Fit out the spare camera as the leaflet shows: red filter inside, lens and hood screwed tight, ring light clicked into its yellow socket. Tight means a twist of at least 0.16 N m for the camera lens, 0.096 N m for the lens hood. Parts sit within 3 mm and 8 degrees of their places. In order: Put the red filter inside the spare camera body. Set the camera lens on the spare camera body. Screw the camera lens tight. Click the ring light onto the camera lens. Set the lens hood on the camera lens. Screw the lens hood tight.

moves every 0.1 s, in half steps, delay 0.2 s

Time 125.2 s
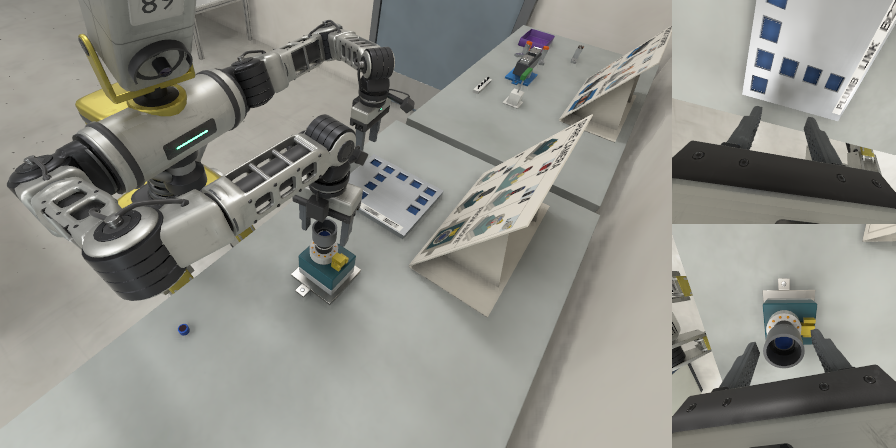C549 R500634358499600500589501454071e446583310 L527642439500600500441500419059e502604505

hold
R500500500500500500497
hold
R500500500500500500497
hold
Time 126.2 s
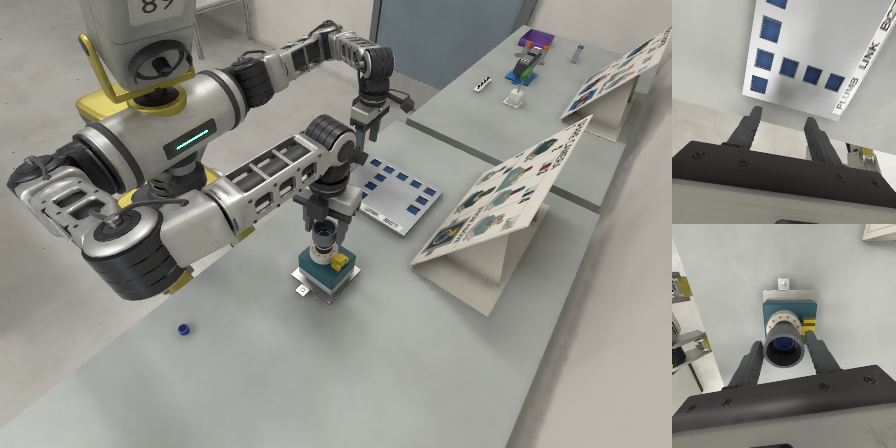C549 R500634358499600500589501454053e446583310 L527642439500600500441500419059e502604505

hold
R500500500500500500497
R500500500
R500500500500500500497
hold
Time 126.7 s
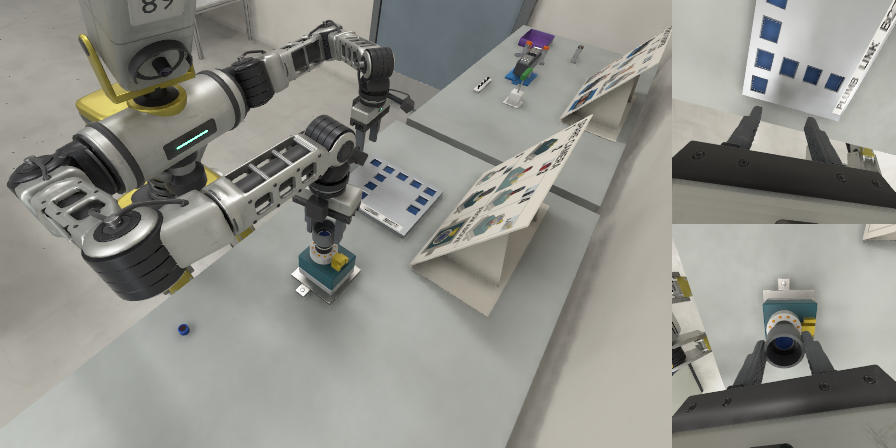C549 R500634358499600500589500454047e446583310 L527642439500600500441500419059e502604505

hold
hold
R500500500500500500497
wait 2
R500500500500506500500
R500500500500518500500
R500500500500528500500
R500500500500530500500
R500500500500530500500
R500500500500530500500
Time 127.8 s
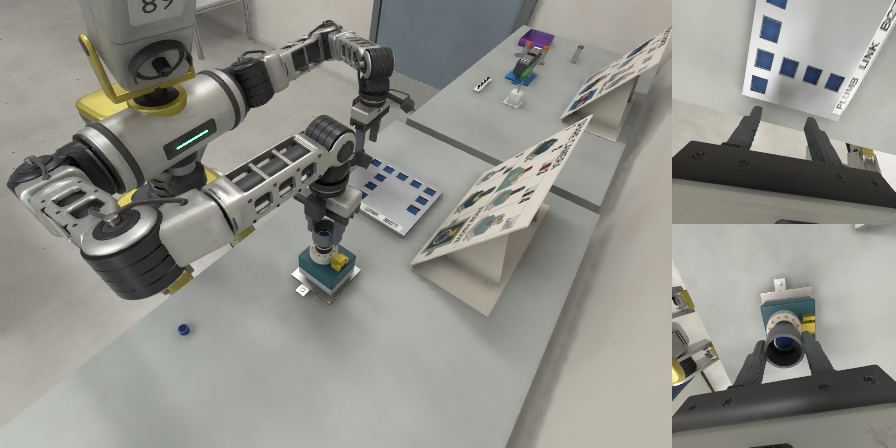C549 R500634358499600500581500441047e446583310 L527642439500600500441500419059e502604505

R500500500500530500500
R500500500500530500500
R500500500500530500500
R500500500500530500500
R500500500500530500500
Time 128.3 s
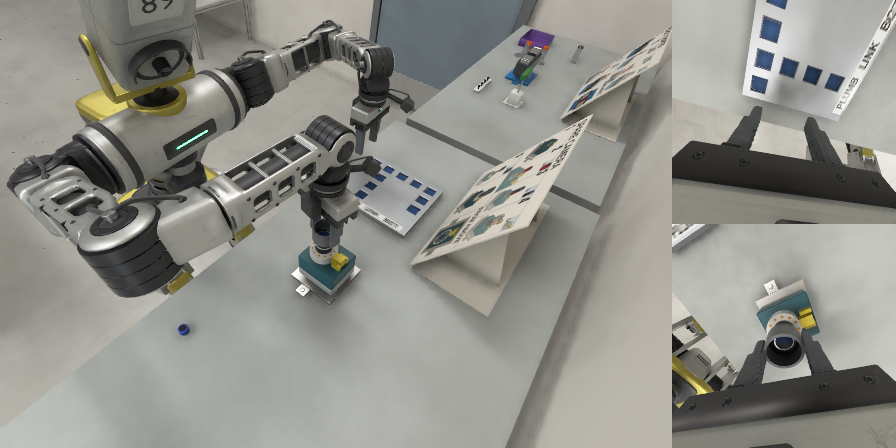C549 R500634358499600500561500421047e446582310 L527642439500600500441500419059e502604505

R500500500500530500500
R498500501499530498500
R498500501498530499500
R500500500498530501500
R500500500500530500500
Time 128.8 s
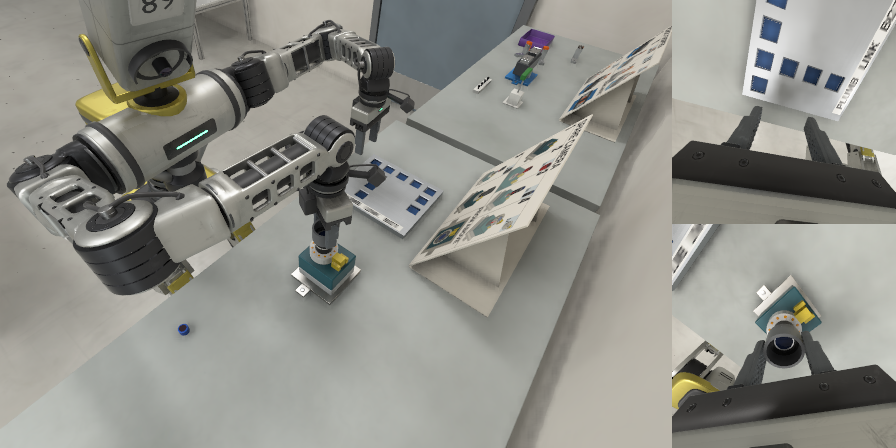C549 R500634358500600500536500407047e445581310 L527642439500600500441500419059e502604505

R500500500500530500500
R500500500498530501500
R500500500498524501500
R500500500500512500500
hold
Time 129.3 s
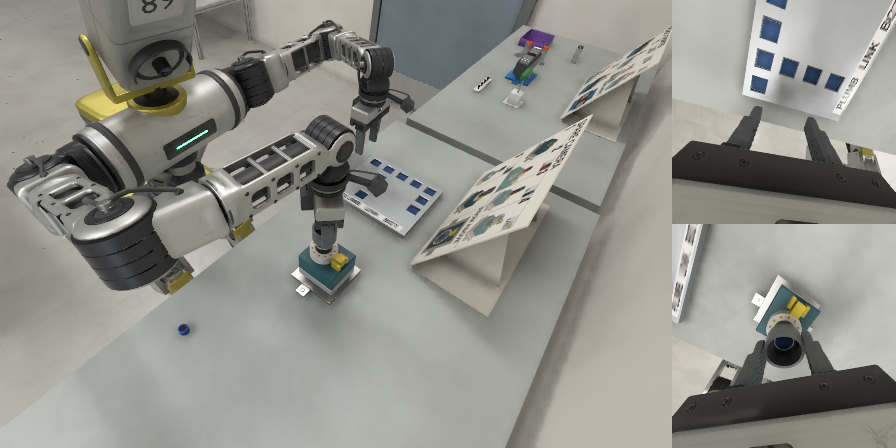C549 R500634358500600500510500401047e445579311 L527642439500600500441500419059e502604505

hold
R500500500500514500500
R500500500500546500500
R500500500500570500500
R500500500500578500500
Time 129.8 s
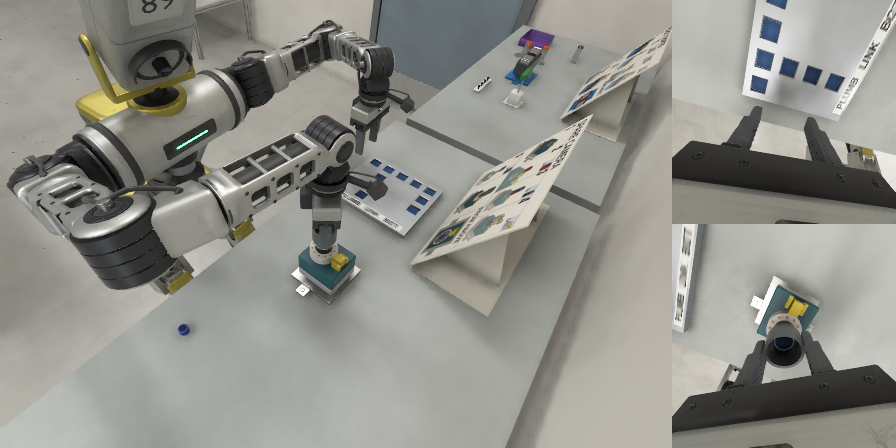C549 R500634358500600500496500400047e445579311 L527642439500600500441500419059e502604505

R498500501498578501500
R498500501498578501500
R498500501500578500500
R500500500500576500500
R500500500498576501500
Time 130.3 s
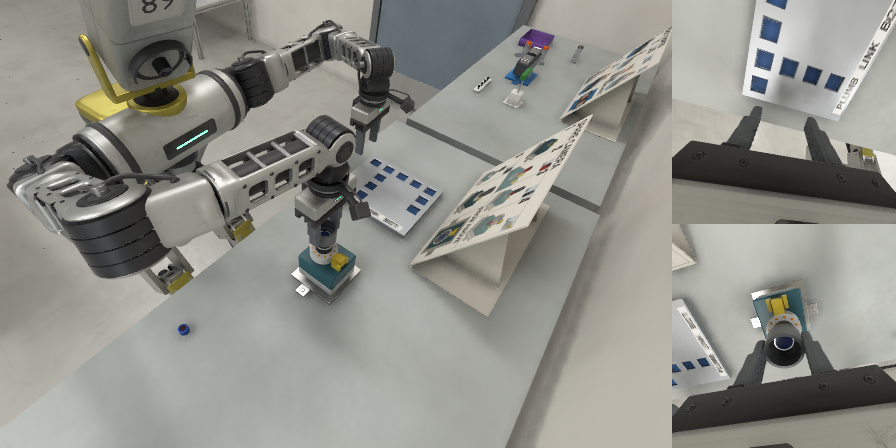C549 R500634358500600500430500429047e444575312 L527642439500600500441500419059e502604505

R500500500498578501500
R500500500500578500500
R498500501500578500500
R498500501498578501500
R500500500498578501500
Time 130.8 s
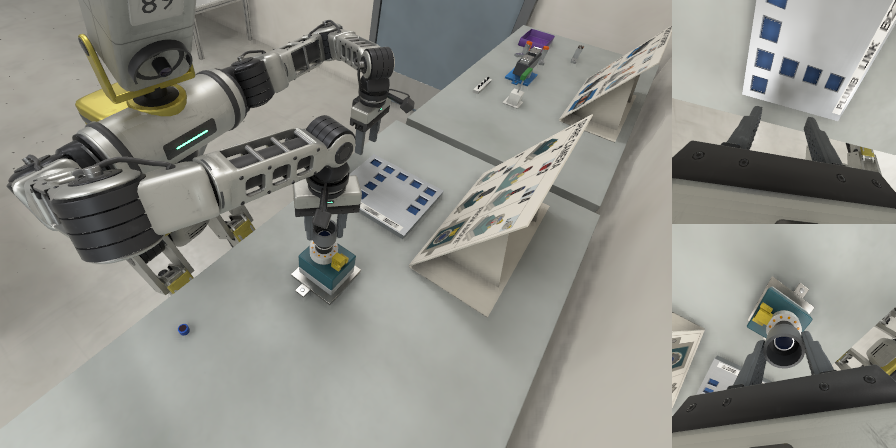C549 R500634358500600500400500494047e443571314 L527642439500600500441500419059e502604505

R500500500500578500500
R500500500500568500500
R500500500500548500500
R498500501500534500500
R499500502500530500500
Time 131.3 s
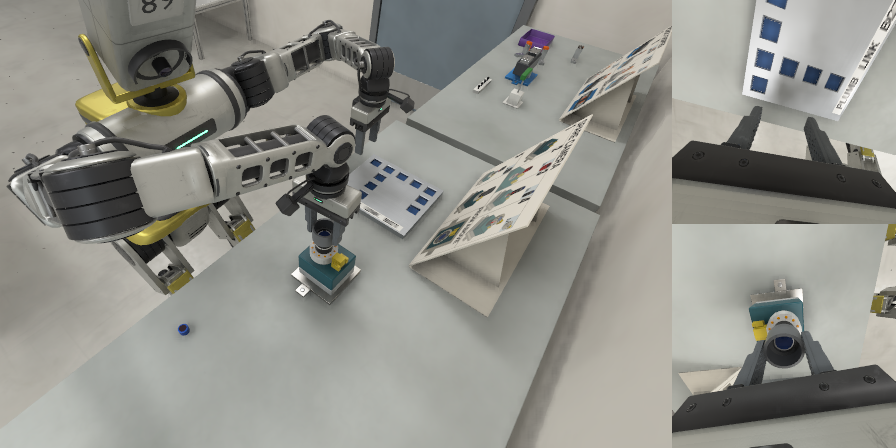C549 R500634358499600500417500555047e442567316 L527642439500600500441500419059e502604505

R500500500500524500500
hold
hold
hold
R500500500500500500524
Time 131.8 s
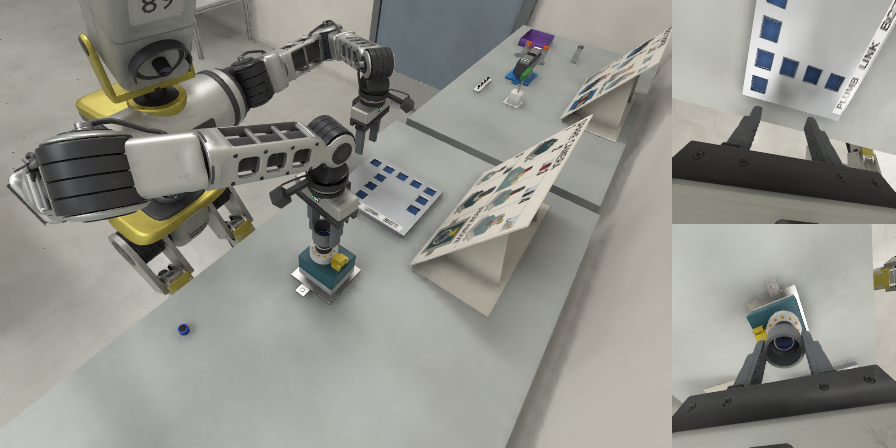C549 R500634358500600500432500574047e441563319 L527642439500600500441500419059e502604505

hold
hold
hold
hold
R500500500500474500500
R500500500500426500500
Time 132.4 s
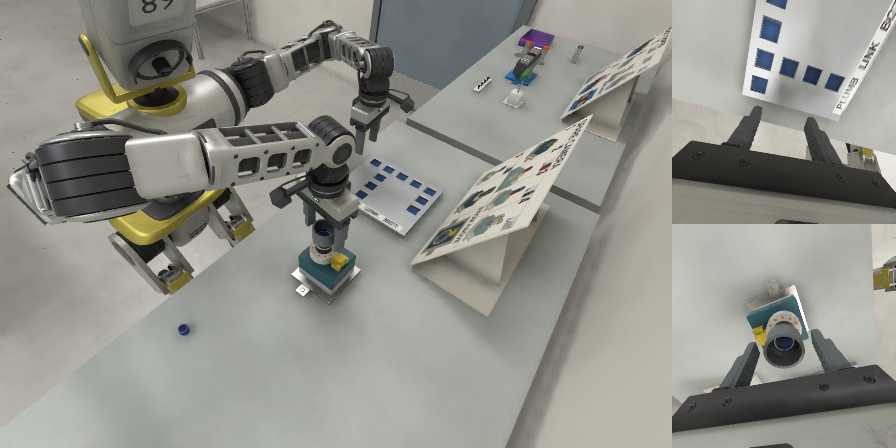C549 R500634358499600500432500574071e441563319 L527642439500600500441500419059e502604505

R500500500500392500500
R500500500500382500500
R502500499500382500500
R500502500501382502500
R500502500501382502500
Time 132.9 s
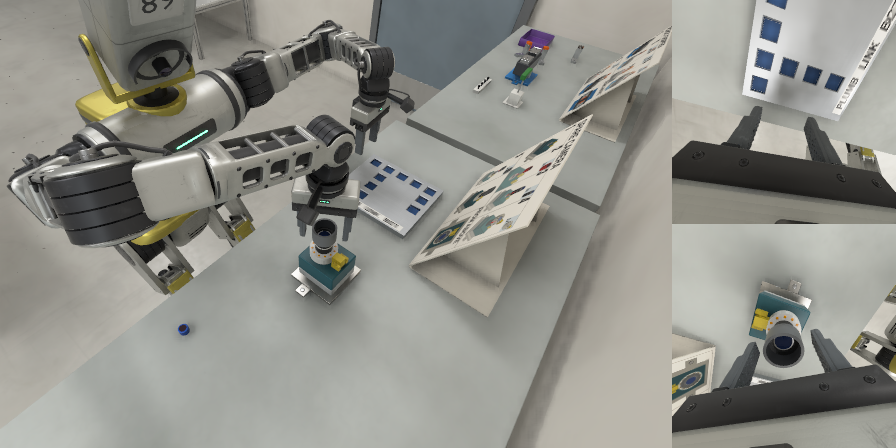C549 R500634358500600500400500501071e442568316 L527642439500600500441500419059e502604505

R500500500502382499500
R500498500502382499500
R500500500500382500500
R502500499500382500500
R500500500500382500500
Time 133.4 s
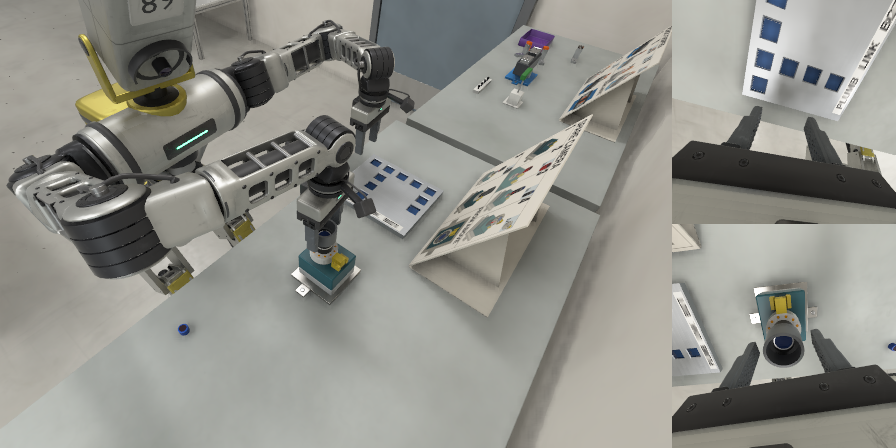C549 R500634358499600500456499410071e444575312 L527642439500600500441500419059e502604505

R500502500500382500500
R500502500501382502500
R500500500502408501500
R499500502502456499500
hold
